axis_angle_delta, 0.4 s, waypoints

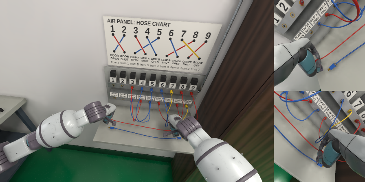R 791 -106 43, 15 -11 -98, 85 53 7, 0, tips 25 44 133, 27 72 136, 9 55 80. L 665 282 42, 4 18 -98, -98 -20 -8, 0, tips 25 -45 133, 27 -72 136, 9 -55 79. Base. Camera 276 -102 708, 70 35 -63, 48 -88 4

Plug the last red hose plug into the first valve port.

right position: -6.4 -2.5 2.8; rotation: 0.03 0.04 1.00 5.0; thumb: 0.1 0.8 -0.3; index: 0.2 -0.8 -0.4; middle: 0.0 0.0 -0.1
left position: -6.3 -2.7 2.7; rotation: 0.07 0.12 -0.99 5.1; thumb: 0.1 -0.8 -0.4; index: 0.1 0.9 -0.5; middle: 0.0 0.0 0.0
base: 0.0 0.0 0.0
